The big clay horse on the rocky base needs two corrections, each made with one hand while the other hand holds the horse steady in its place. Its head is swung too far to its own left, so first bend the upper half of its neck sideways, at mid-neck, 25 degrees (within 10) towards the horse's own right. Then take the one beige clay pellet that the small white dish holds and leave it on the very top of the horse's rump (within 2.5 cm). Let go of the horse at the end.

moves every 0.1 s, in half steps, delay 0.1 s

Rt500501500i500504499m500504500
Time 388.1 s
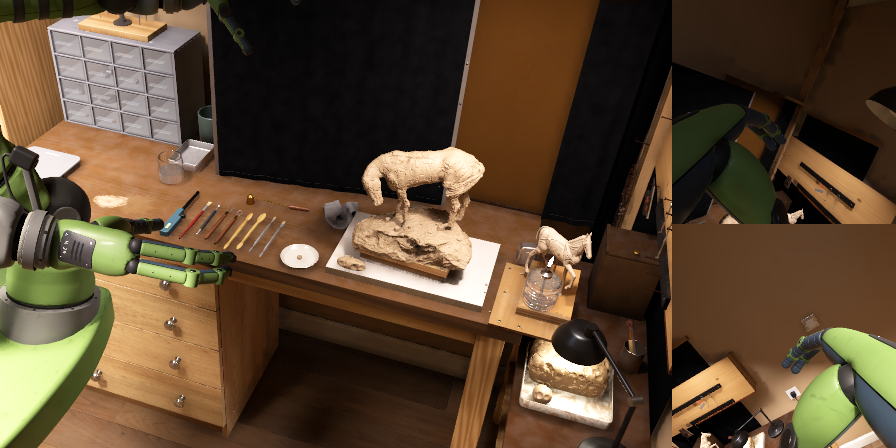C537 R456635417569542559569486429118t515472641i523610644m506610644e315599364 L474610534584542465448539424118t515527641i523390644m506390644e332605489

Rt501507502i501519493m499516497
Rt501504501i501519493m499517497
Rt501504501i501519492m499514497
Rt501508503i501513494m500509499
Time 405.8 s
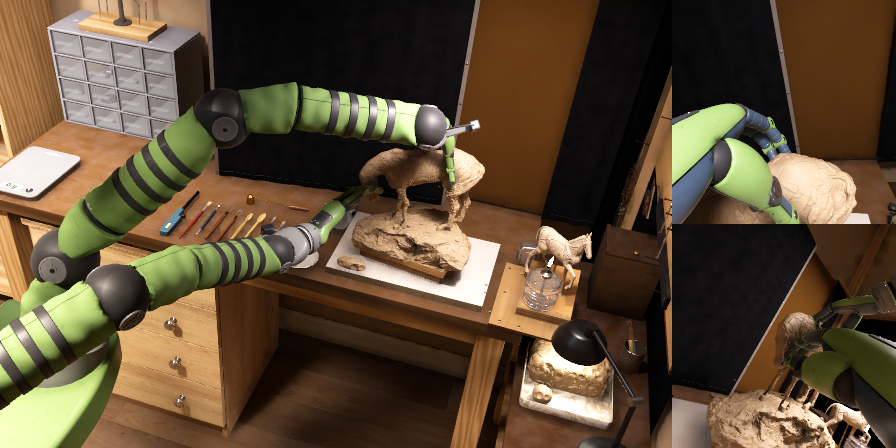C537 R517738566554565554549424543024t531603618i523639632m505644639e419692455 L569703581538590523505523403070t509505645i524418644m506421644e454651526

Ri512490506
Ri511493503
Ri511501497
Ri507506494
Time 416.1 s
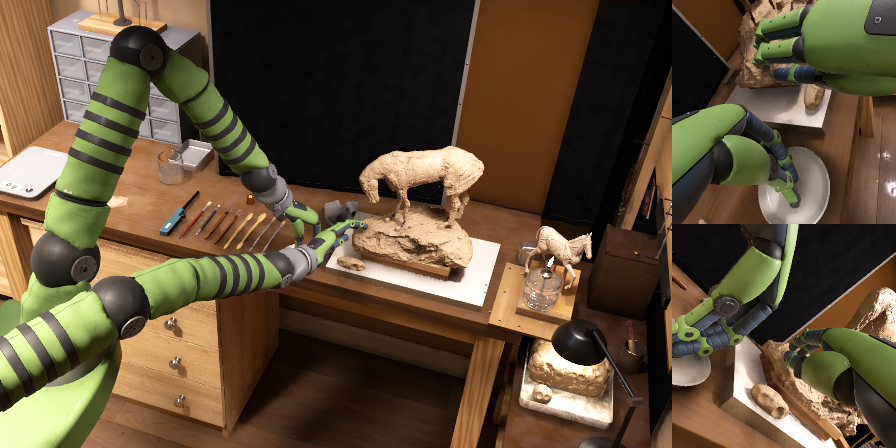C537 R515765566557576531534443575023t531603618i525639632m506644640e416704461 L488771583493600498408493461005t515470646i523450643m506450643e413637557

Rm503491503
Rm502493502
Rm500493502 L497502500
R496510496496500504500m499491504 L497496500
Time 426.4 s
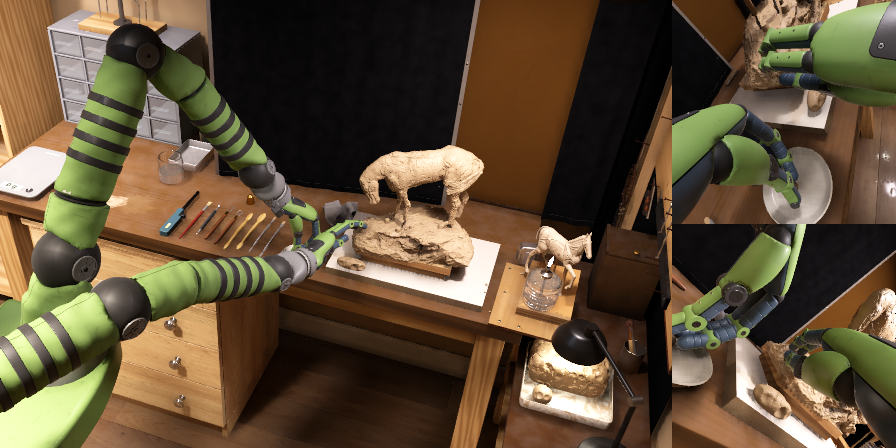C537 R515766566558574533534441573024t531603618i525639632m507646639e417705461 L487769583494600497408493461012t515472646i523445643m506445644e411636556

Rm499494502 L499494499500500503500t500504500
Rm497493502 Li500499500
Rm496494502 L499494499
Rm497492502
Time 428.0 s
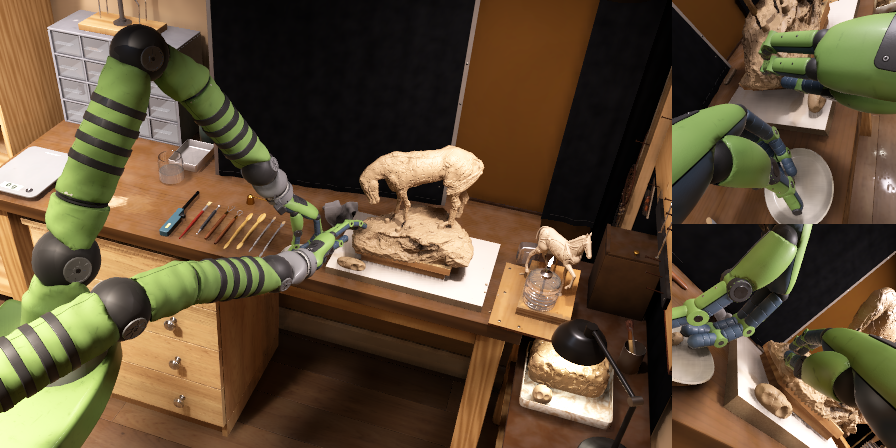C537 R515766566558575533534442574024t531603618i525639632m505647637e417705461 L487768583492600496408491461019t515476647i523442643m506442644e414635553

Rm496492504 L505502506t500496500i500502499m500502499
R499500496499500501500m502491507 L504502507t500501500i500500501m500501501
Rm508492507 L503504506
Rm512493507 L503504503
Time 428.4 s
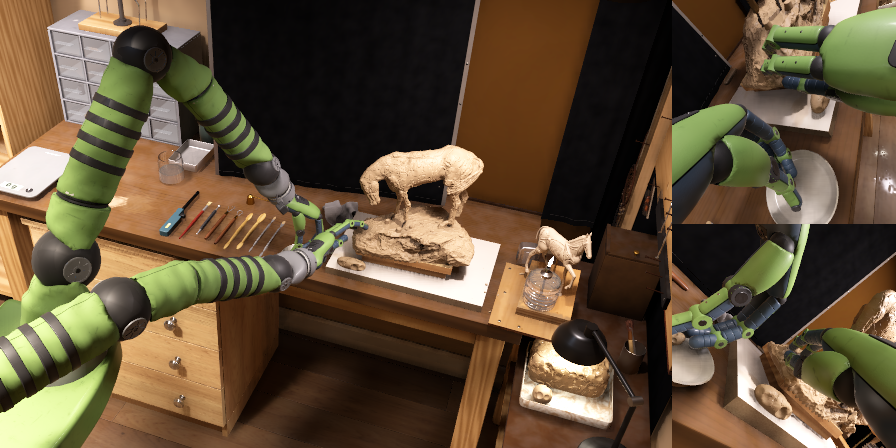C537 R515766566558574533533441574023t531603618i525639632m501644639e417705461 L488768585491600496408491462015t515474647i523443644m506443644e415636553

Rm513493506 L501506501
Rm511492504 L499506501
Rm504493502 L497506500
Rm495500498
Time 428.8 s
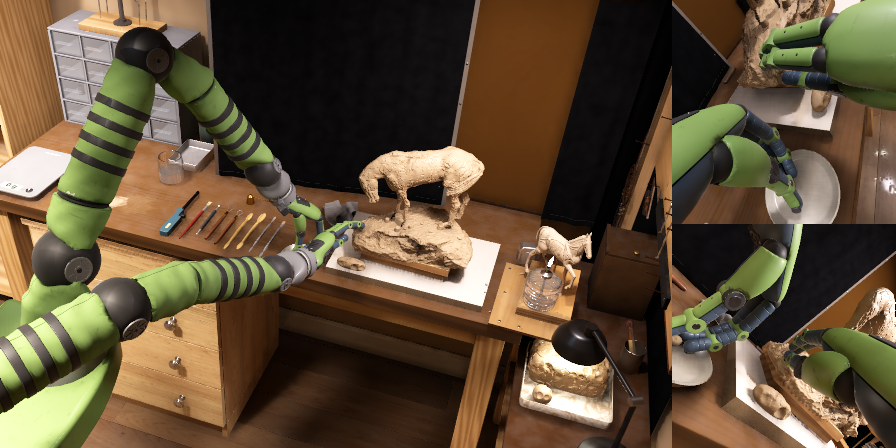C537 R515766566558574533533441574023t531603618i526639632m514645641e417705461 L489770585491600496408491461017t515475647i523443644m506443644e416637555

Rm487503496
R499502496m486503496 Lm500499500
Rm486499498
Rm491493502
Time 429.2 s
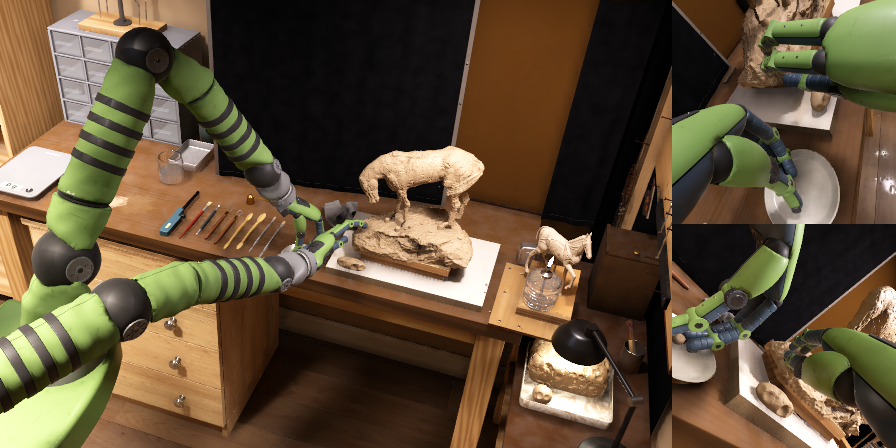C537 R515767566558575533534442574025t531603618i525639632m501649635e417705461 L489770585492600496408491461016t515475647i523443644m506444644e415637555

Rm498489506 Lm500499500
Rm508488509
Rm514491508 Lm500499500
Rm513492507
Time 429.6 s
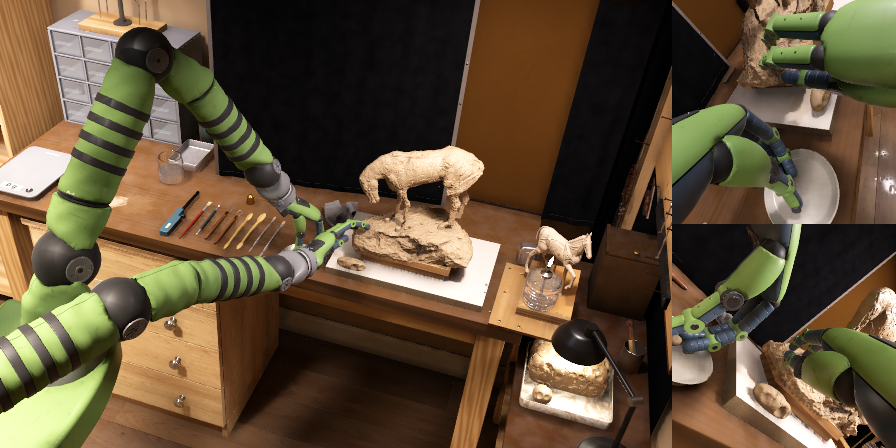C537 R515766566558575533534441574023t531603618i525639632m499644639e417705461 L488770585492600496408491461017t515475647i523443644m506443643e415637555

Rm513491506
Rm511490505
Rm506491503
Rm497496500
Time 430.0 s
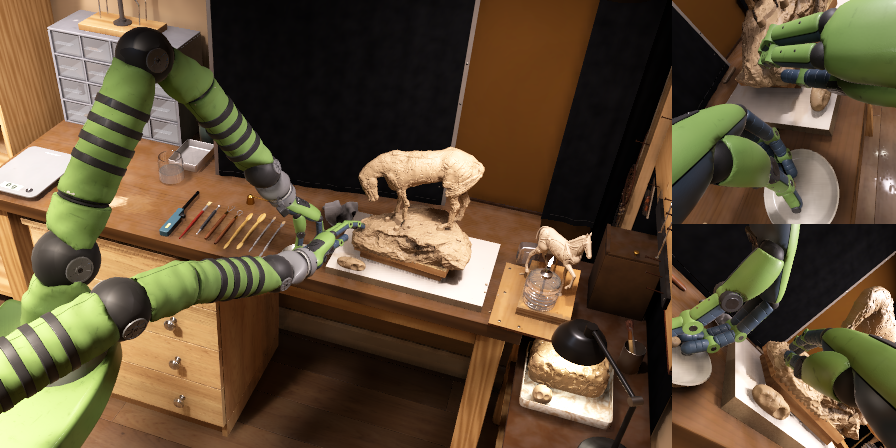C537 R515765566558574533533441573023t531603618i526639632m514644641e417705461 L488770585492600496408491461017t515475647i523443644m506443643e416637555

Rm488501498
Rm486501497
Rm486499498 Lm500499501
Rm489496500
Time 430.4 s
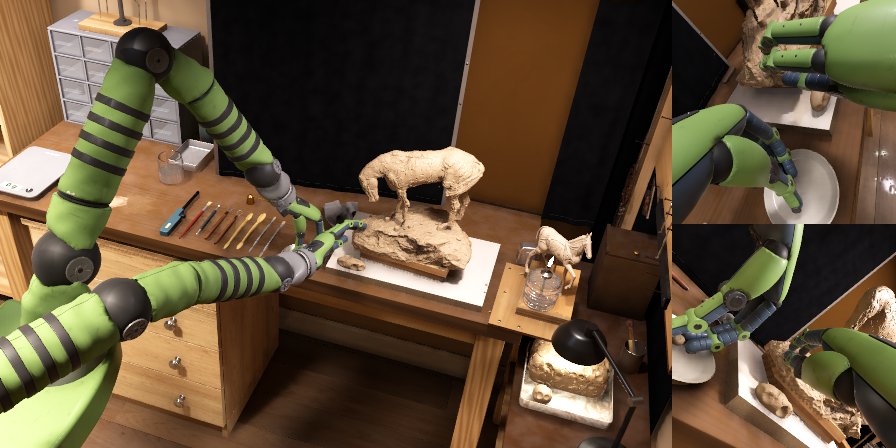C537 R515766566558575533533442574024t531603618i525639632m502646636e417705461 L489770585492600496408491462017t515475647i523443644m506443643e415637555

Rm495494504
Rm505493507
Rm514494507
Rm514493507
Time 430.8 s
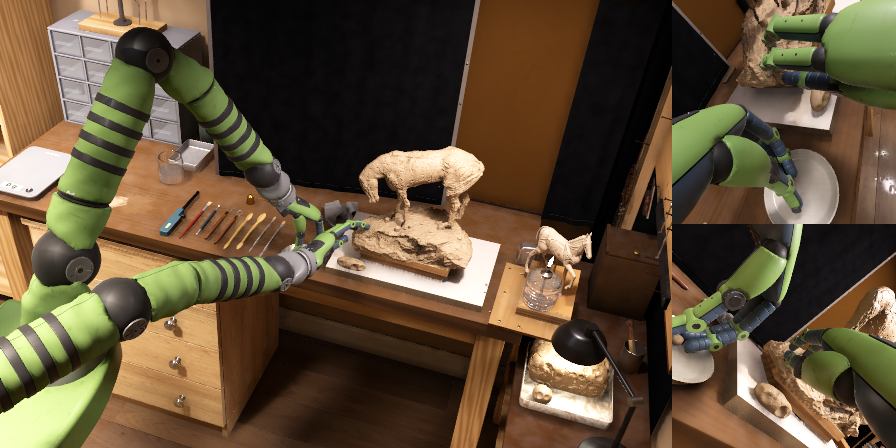C537 R515766566558575533533442574023t531603618i525639632m498645638e417705461 L488770585492600496408491461017t515475647i523443644m506443644e415637555

Rm514491506
Rm511488506
Rm506490504
Rm497496501 Lm500499500
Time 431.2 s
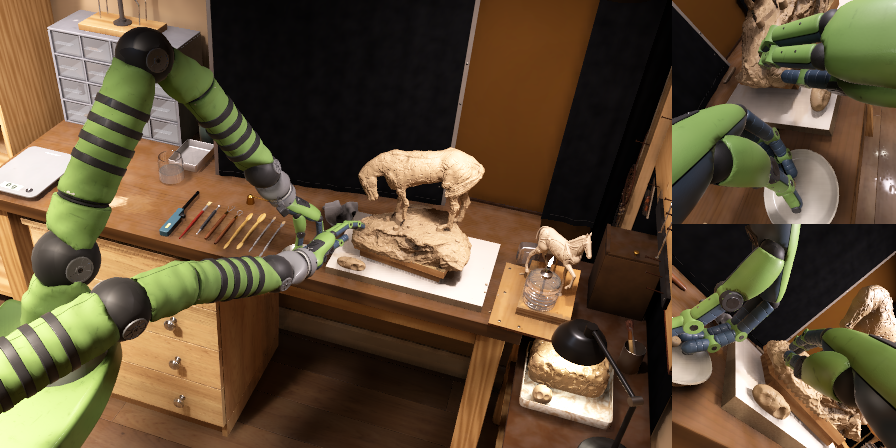C537 R515766566558574533534441574023t531603618i526638632m514645640e417705461 L488770585492600496408491461017t515475647i523443644m506443644e415637555

Rm488500498
Rm486502496
Rm486501497
Rm488496499
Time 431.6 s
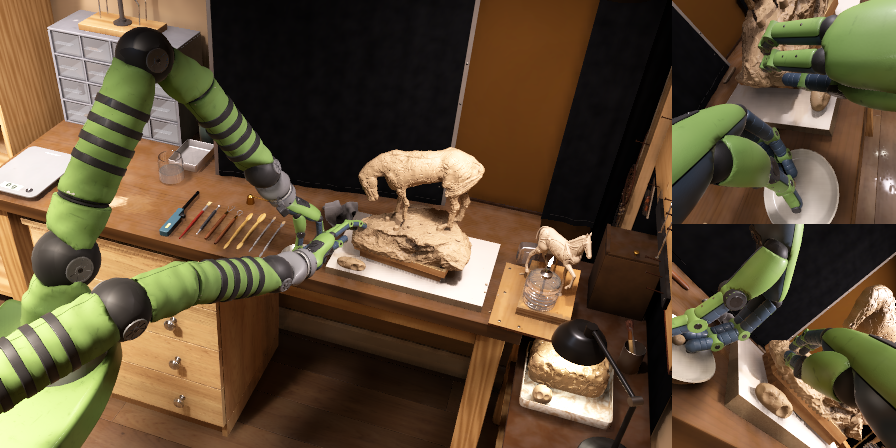C537 R515766566558575533533442574025t531603618i525639632m502647636e417705461 L488770585492600496408491462017t515475647i523443644m506443644e415637555

Rm496493503
Rm505491507
Rm514494507
Rm514493507
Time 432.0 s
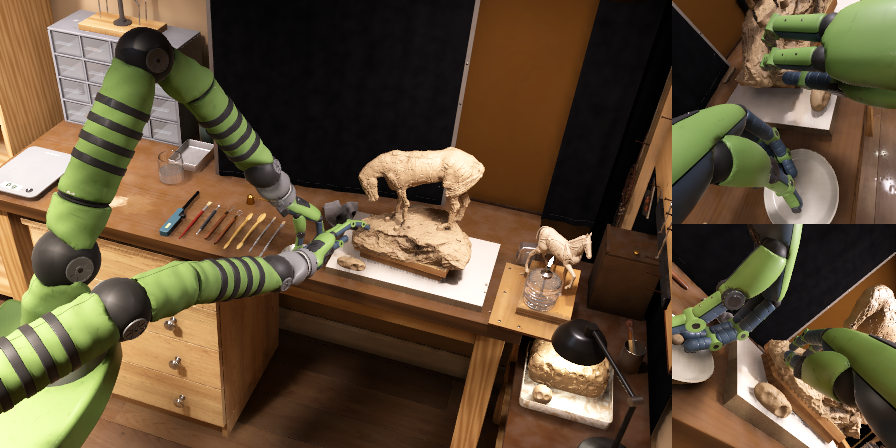C537 R515766566558575533534442574023t531603618i525639632m498644638e417705461 L488770585492600496408491462017t515475647i523443644m506443644e415637555

Rm513493507
Rm511491506
Rm505491504
Rm497498500
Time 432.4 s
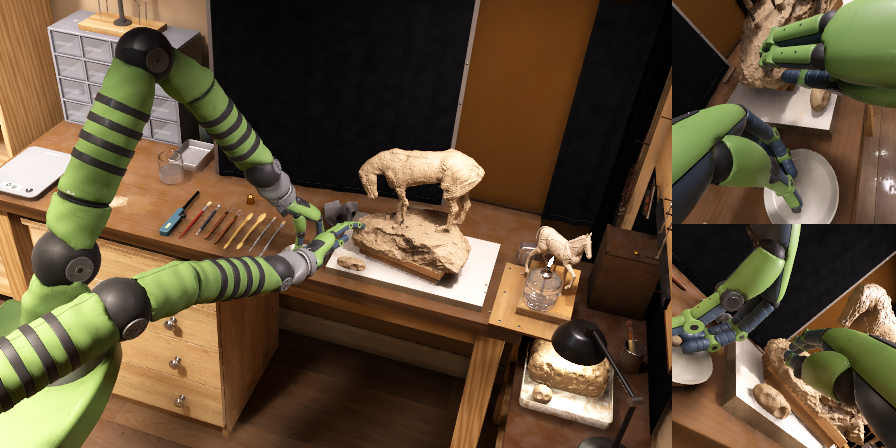C537 R515766566558575533534441574023t531603618i526638632m514644641e417705461 L488770585492600496408491461017t515475647i523443644m506443644e415637555

Rm488504495
Rm486507493
Rm486506493
Rm489500496
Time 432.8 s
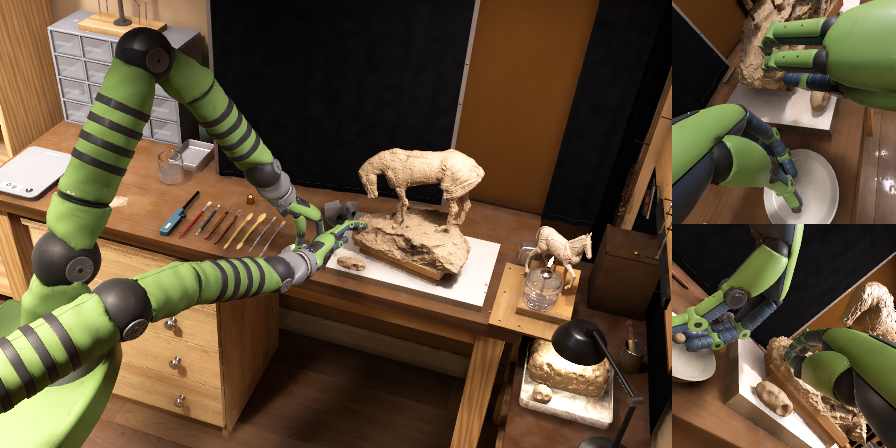C537 R515767566558575532534442574026t531603618i525638632m502649635e417705461 L489770585492600496408491462017t515475647i523443644m506443644e415637555

Rm500496502
Rm507495505
Rm509496505
Rm508496505
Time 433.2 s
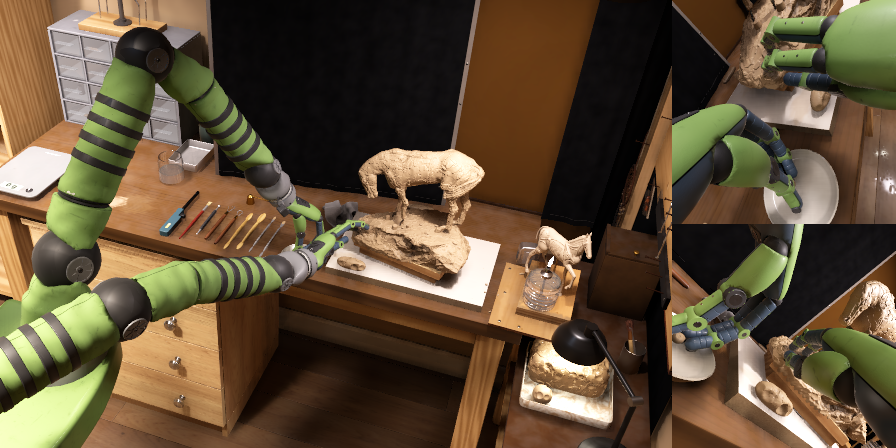C537 R515767566557575532534442574024t531603618i525638632m501647636e417705461 L489770585492600496408491461017t515475647i523443644m506443644e415637555

Rm509494505 Lm500500501
Rm509493505
Rm506493504
Rm499496502
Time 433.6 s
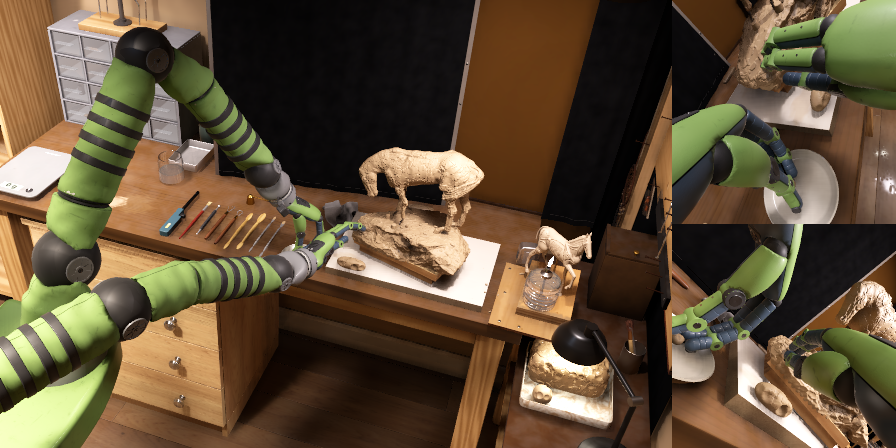C537 R515766566558575532534442574022t531603618i525638632m512642641e417705461 L489770585492600496408491461017t515475647i523443644m506443644e415637555

Rm492499499
Rm490504496
Rm495505497
Rm500504498
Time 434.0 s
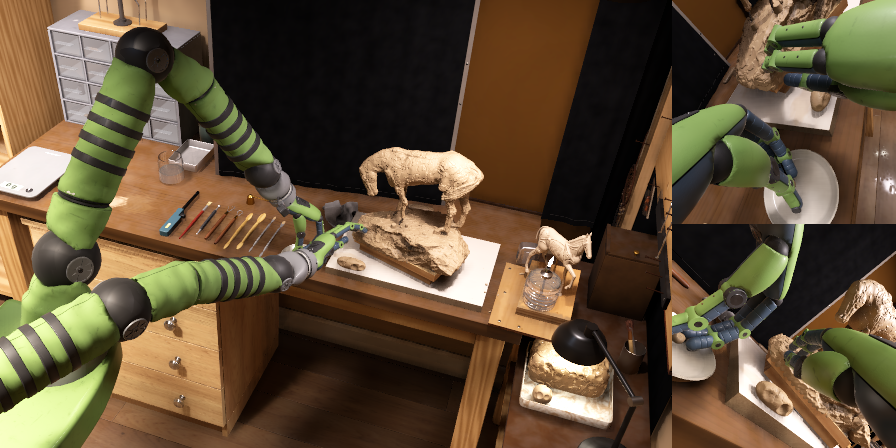C537 R515767566557575532534442574022t531603618i525638632m504642640e417705461 L489770585492600496408491462017t515475647i523443644m506443644e415637555

Lm500500499
hold
hold
Lt500496500i500505500m500504501
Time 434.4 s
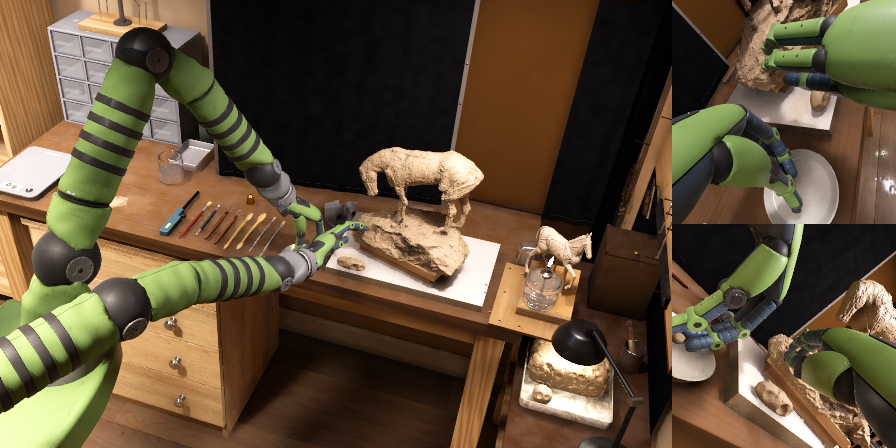C537 R515767566557575532534442574023t531603618i525638632m505644639e417705461 L489770585492600496408491461017t515475647i523443644m506443643e415637555

Lt500495500m500504501
Lm500505500
L497500500t500496500i500503499m500501499
Lt500496500i500503499m500501499
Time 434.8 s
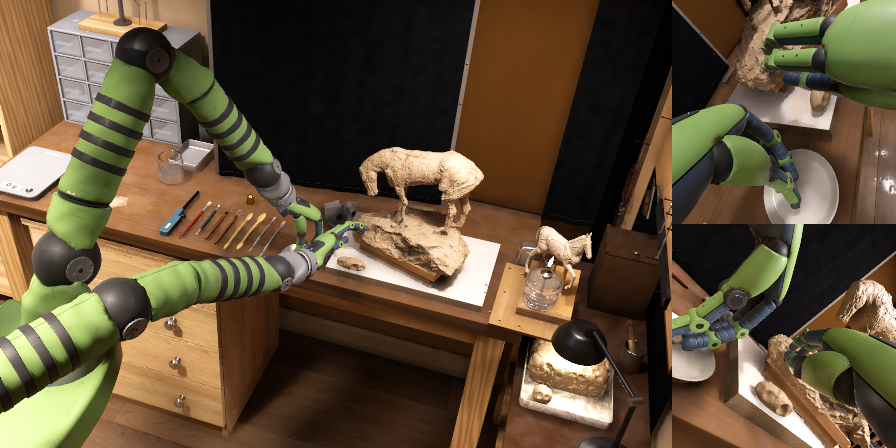C537 R515767566557575532534442574023t531603618i525638632m505644639e417705461 L488770585492600496408491462007t515470647i523448644m506448644e415637555

hold
hold
L497500500m500501500
Li499502499
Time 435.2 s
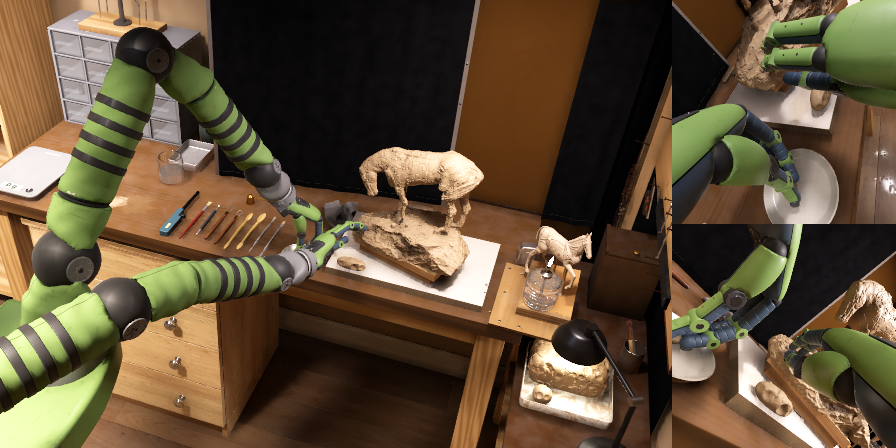C537 R515767566557575532534442574023t531603618i525638632m505644639e417705461 L488770585492600496408491462005t515469647i523450644m506448643e415637555

hold
Lt500497500
L499500499
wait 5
L497498500
hold
L497496500
hold
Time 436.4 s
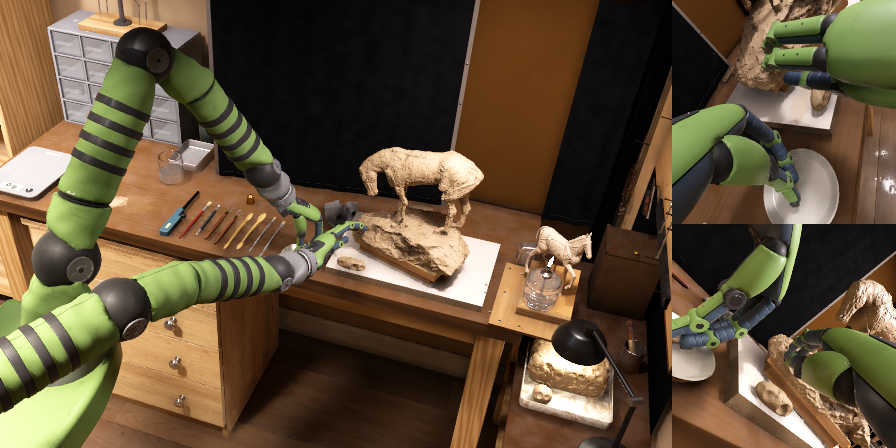C537 R515767566557575532534442574023t531603618i525638632m505644639e417705461 L488770585492600496408491462005t515469647i523450643m506449643e415637556

L499494499
L499492499i500501500
L499490499
hold
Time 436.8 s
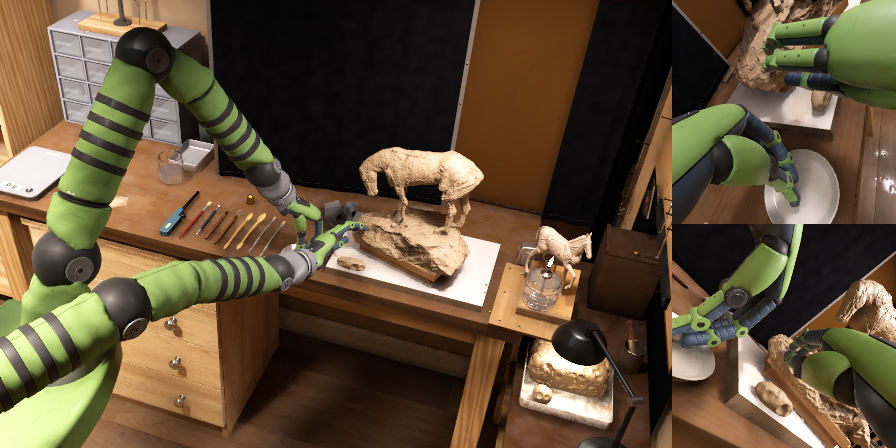C537 R515767566557575532534442574023t531603618i525638632m505644639e417705461 L488770585491600496408491461005t515469647i523450643m506448644e415637555

hold
L497496500
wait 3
R496494501503502503500 Lm500501499
R494490505505502506500
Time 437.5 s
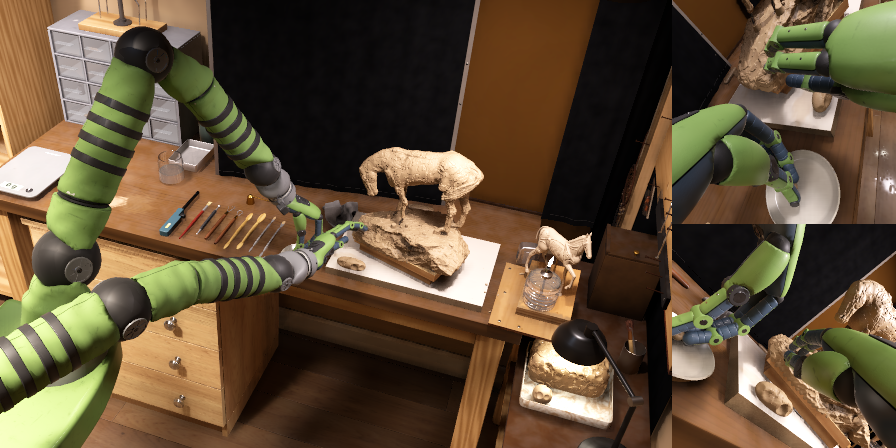C537 R515767566557575532534442574023t531603618i525638632m505644639e417705461 L488769585492600496408491462005t515469647i523450644m506448644e415636554

R494486508510504508500
R494484508511504509500
R494484508511504509500
R494484508511504509500
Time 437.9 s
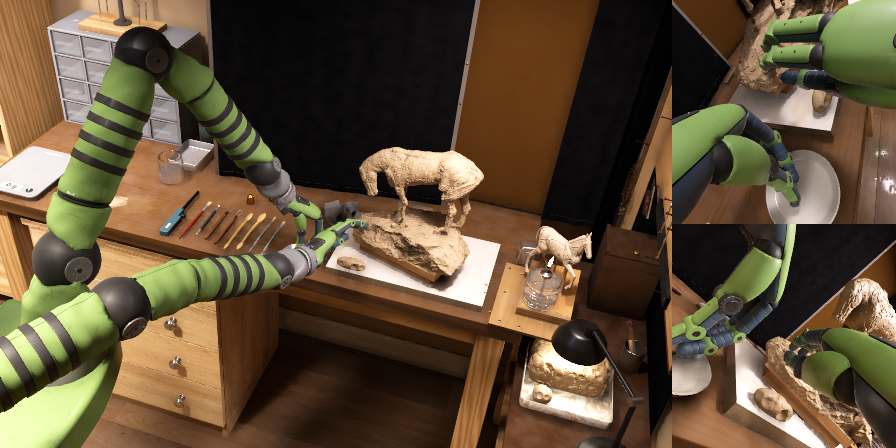C537 R514765567555576534538441571023t531603618i525638632m505644639e416705461 L488769585492600496408491462005t515469647i523450644m506448643e415636554

R494484508511504509500
R492486510509504510500
R494488511509504510500
R495490510508502509500
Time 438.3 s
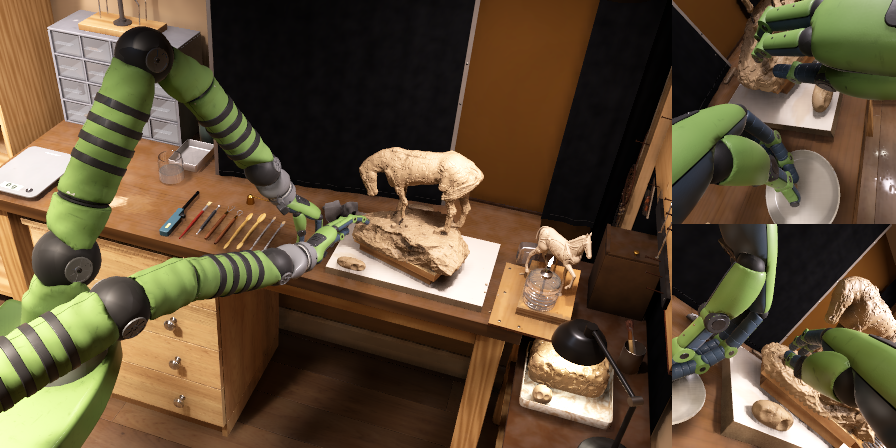C537 R514763569551577538543439566023t531603618i525638632m505644639e416705462 L488769585491600496408491462005t515469647i523450644m506448643e415636554

R498492510510502508500
R499496511510502508500
R499498514508504506500
R501500513508504506500
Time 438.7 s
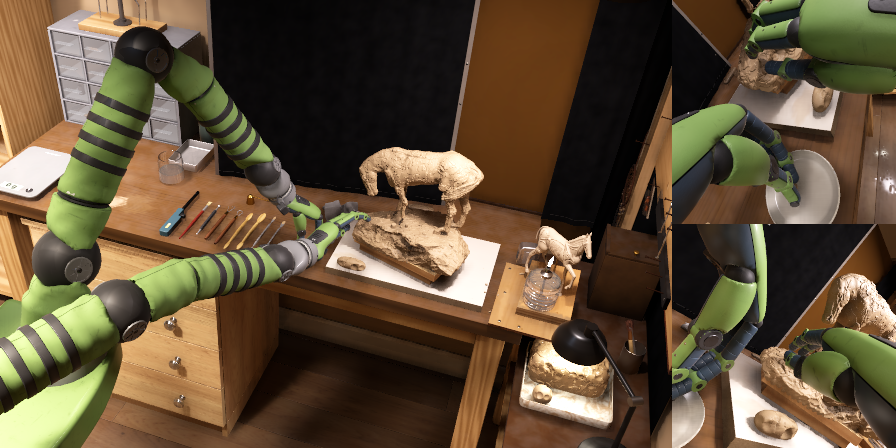C537 R513762572547578541548438562023t531603618i525638632m505644639e416708462 L488769585491600496408491462005t515469647i523450644m506448643e415636554

R501498513508504506500
R502502511508504506500
R502502509507504507500
R497504508505502506500
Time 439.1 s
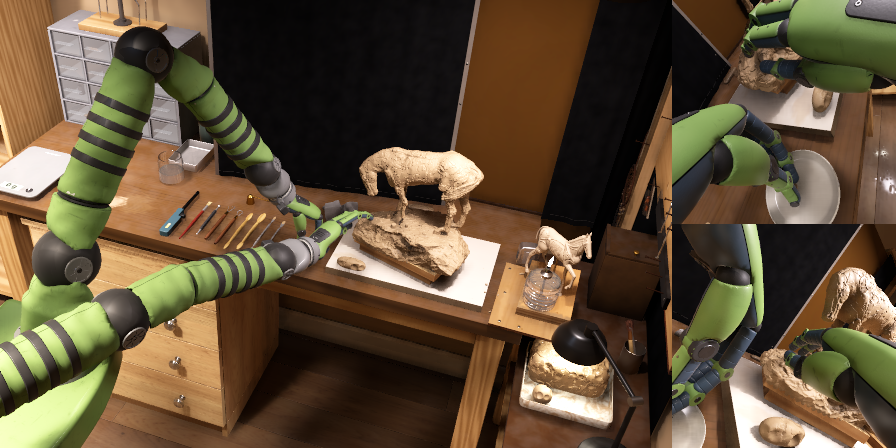C537 R514762574545578543552437558023t531603618i525638632m505644639e414716465 L488769585491600496408491462005t515469647i523450644m506448643e415636554

R491506508
R490508504
R493510498501500499500
R496510496
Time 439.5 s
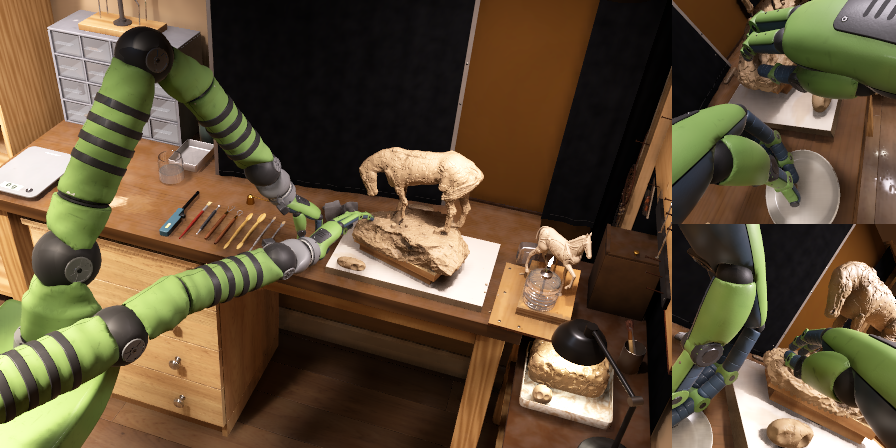C537 R514764576543578545554438556023t531603618i525638632m505645639e412726466 L488769585491600496408491462005t515469647i523450644m506448643e415636554

R497508494m501498501
R499504493m501496503
R505506485499502501500m500494504e506480497
R501504486m499492505e512456495
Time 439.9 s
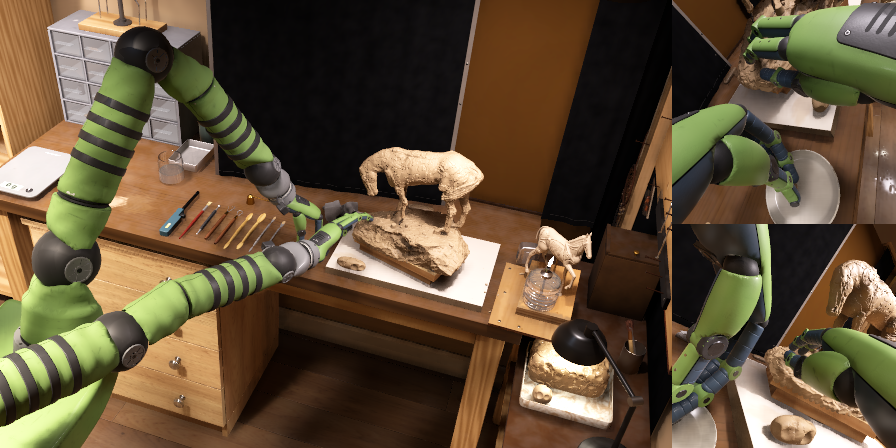C537 R514765576544577546553436556024t531603618i525638632m506646638e412729466 L488769585492600496408491462005t515469647i523450644m506448643e415636554

R496504487m496489506e516444488
R492502488500500503500m492487506 Le503502500
R489502485m489486506
R488502484498500504500m487486505
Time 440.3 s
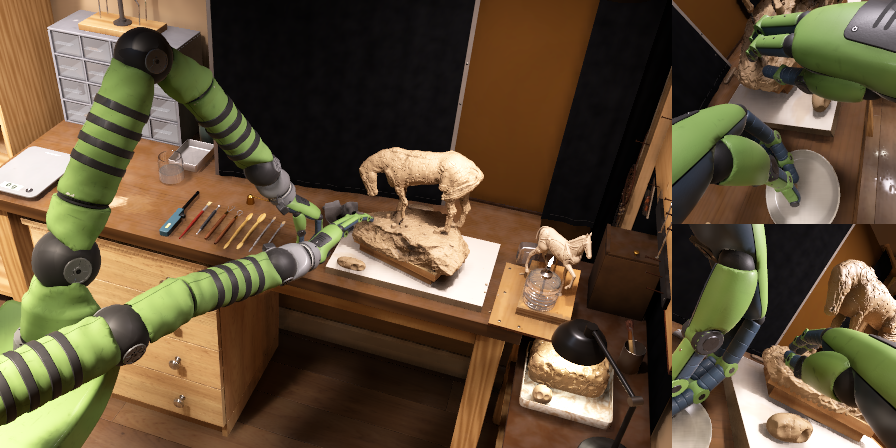C537 R515765575545577546553436556024t531603618i525638632m509645639e414723465 L488769585492600496408491462005t515469647i523450644m506448643e415637554

R489504483m487487505
R492508480m490490504
R497508479m495494503
R498510477m500498502
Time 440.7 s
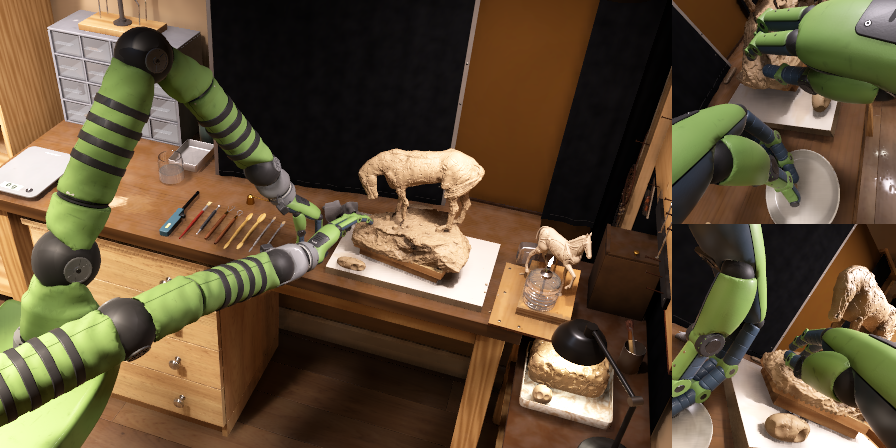C537 R513764574546576546551435556021t531603618i525638632m500641640e418716461 L488769585492600496408491462005t515469647i523450644m506448643e415637554

R498508477m506501502
R497508479m509502501
R496504484m509501500
Rm506498500
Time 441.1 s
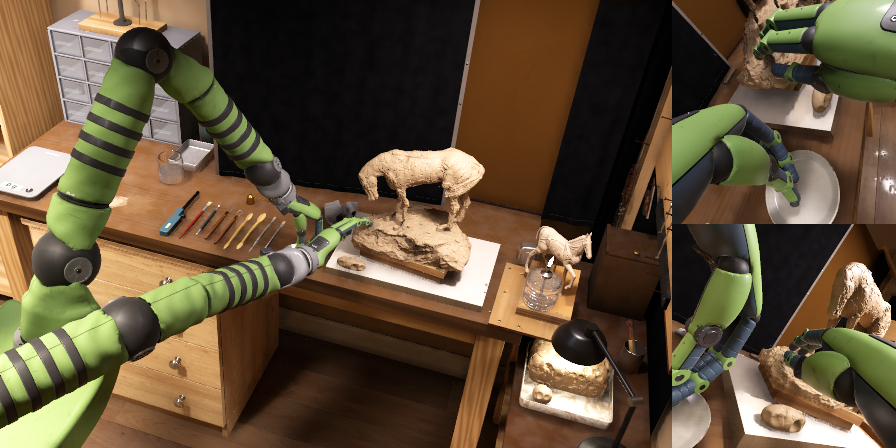C537 R513765572545576546552436556024t531603618i525638632m507646639e421712457 L489769585491600496408491462005t515469647i523450644m506448643e416637554

Rm500495501 L499496499
Rm493496501
Rm486495501
Rm487493502
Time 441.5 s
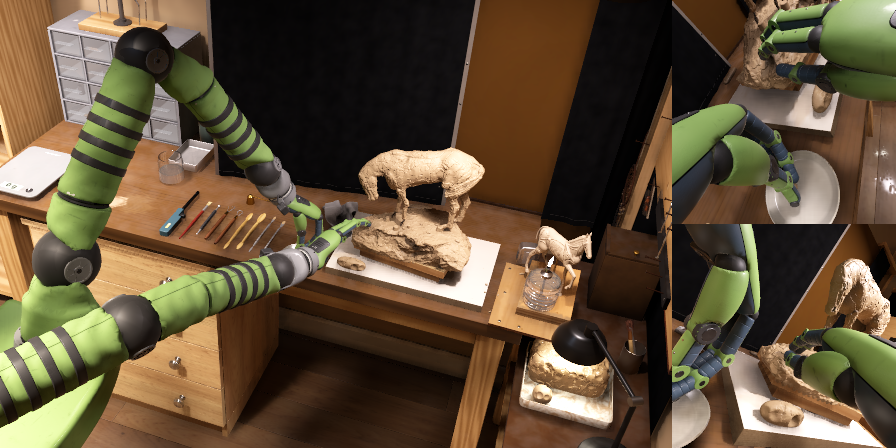C537 R513765571544577546553437556024t531603618i525638632m511646638e421711457 L489769585492600496408491462005t515469647i523450644m506448643e416636554

Rm487492503
Rm490492504 L499498499
Rm495494505
Rm501495506
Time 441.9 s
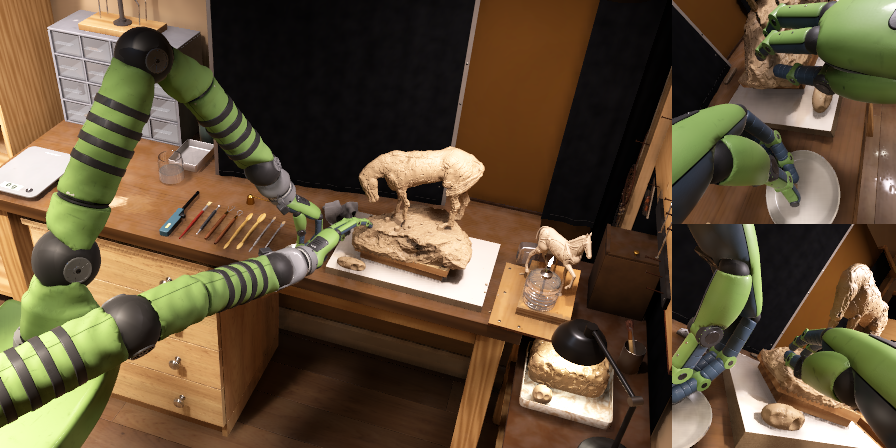C537 R513765571545577546552436556022t531603618i525638632m500643638e421711457 L488769585492600496408491461005t515469647i523450644m506448643e416636554

Rm507495506
Rm510497504
Rm510497501 L497498500
Rm506498499
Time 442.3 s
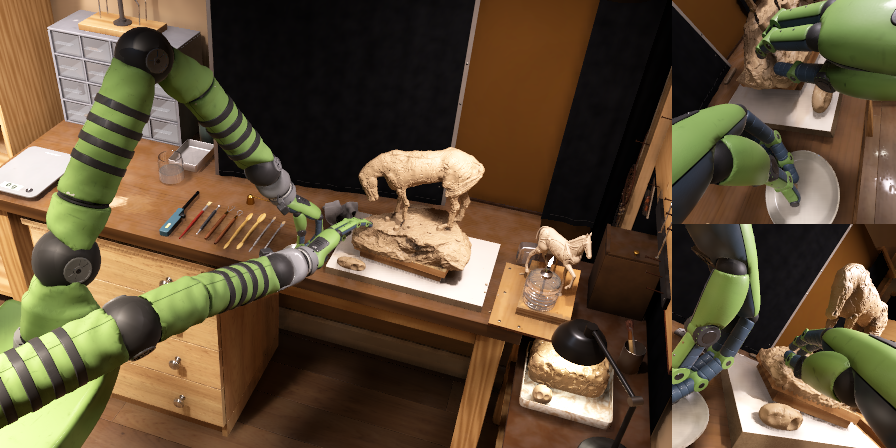C537 R513765571545576546552436556023t531603618i525638632m508644641e421711457 L489769585491600496408491462005t515469647i523450644m506448643e416637554

Rm499503496
Rm490505495
Rm486503495
Rm486498498 L499492499
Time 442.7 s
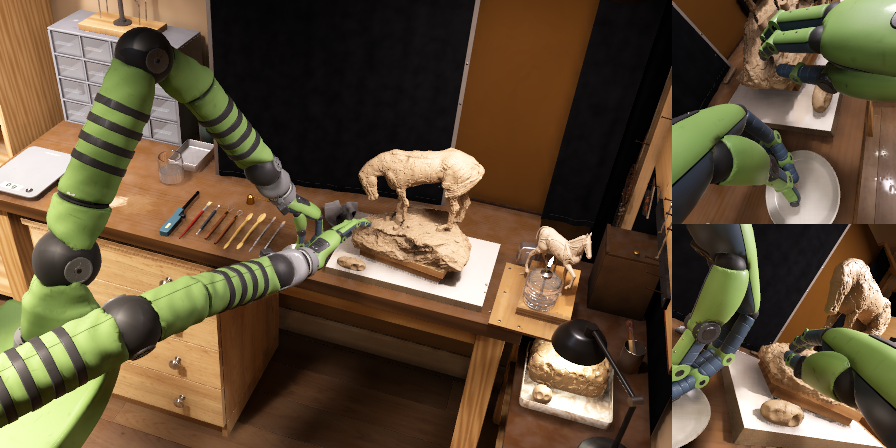C537 R513766571544577546553437556025t531603618i525638632m510648636e421711457 L488769585491600496408491462005t515469647i523450644m506448643e415637554

Rm488492503 L499474499
Rm495487508 L499454499
Rm503493508 L500436497
Rm512494507 L501430499501500499500
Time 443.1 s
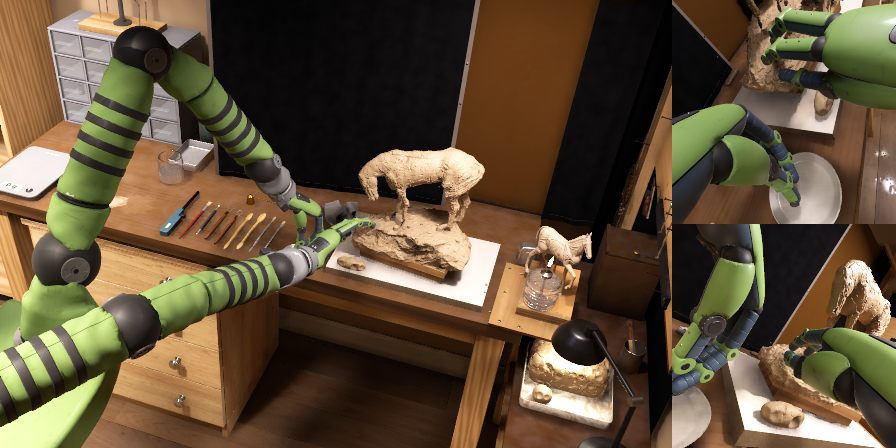C537 R513765571544577546553436556024t531603618i525638632m496646635e421710457 L488766585492600496408491462005t515469647i523450644m506448643e415635551

Rm514493507 L506416500e463470469
Rm513490507 L510396502502500496500
Rm509488506 L511378503
Rm501491503 L514366503503500494500
